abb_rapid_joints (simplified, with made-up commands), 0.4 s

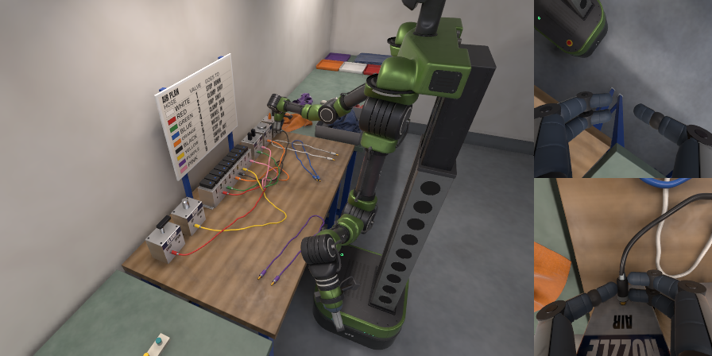R joints 12 41 49 -40 -80 -102, 689 -424 36, 0 -1 -100, -5 100 -1, 11, tips 0 -15 129, 12 14 130, -12 13 129. L joints 78 2 118 -34 -95 -148, 85 618 103, -14 -10 -98, -57 82 0, 26, tips 0 22 130, 12 -21 131, -12 -21 131. Torso joints 633. Base. Camera 56 1094 969, 34 -71 -62, -91 -41 -3
T_ROB_R: MoveAbsJ [12.3,40.9,49.2,-39.5,-80.1,-101.5], v10, fine, tool0;
T_ROB_R: g_MoveTo 11.1;
T_ROB_R: Set_thumb [0.0,-14.9,128.6];
T_ROB_R: Set_index [11.5,13.9,130.2];
T_ROB_R: Set_middle [-11.5,12.8,129.5];
T_ROB_L: MoveAbsJ [78.3,2.5,118.0,-34.1,-94.8,-147.9], v10, fine, tool0;
T_ROB_L: g_MoveTo 26.0;
T_ROB_L: Set_thumb [0.0,21.8,129.6];
T_ROB_L: Set_index [11.5,-21.3,130.9];
T_ROB_L: Set_middle [-11.5,-21.2,130.6];
Set_torso [633.1];
Set_base [0.0,0.0,0.0];

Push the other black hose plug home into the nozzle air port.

T_ROB_R: MoveAbsJ [12.6,39.6,51.4,-39.0,-80.8,-102.5], v30, fine, tool0;
T_ROB_R: g_MoveTo 13.6;
T_ROB_R: Set_thumb [0.0,-15.4,128.4];
T_ROB_R: Set_index [11.5,14.6,130.0];
T_ROB_R: Set_middle [-11.5,14.5,129.5];
T_ROB_L: MoveAbsJ [78.3,2.4,118.1,-34.0,-94.8,-148.0], v10, fine, tool0;
T_ROB_L: g_MoveTo 26.3;
T_ROB_L: Set_thumb [0.0,21.7,129.6];
T_ROB_L: Set_index [11.5,-21.2,131.0];
T_ROB_L: Set_middle [-11.5,-21.6,130.8];
Set_base [0.1,0.0,0.0];
